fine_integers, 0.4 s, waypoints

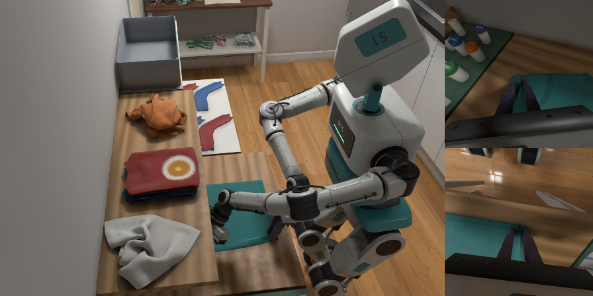R 380 128 777, 26 1 -96, -1 100 0, 22. L 683 207 779, 56 37 -74, 55 -83 0, 22. Base. Camera 679 1021 2006, -10 -75 -66, -99 13 0
38036,12783,77667,-192,28743,54,2240,68331,20678,77896,-26329,-7919,-10193,2226,0,0,0

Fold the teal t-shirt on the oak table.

38099,12043,77367,-66,28819,47,1061,68552,20138,77398,-26401,-8007,-10138,1044,-1,-7,-4
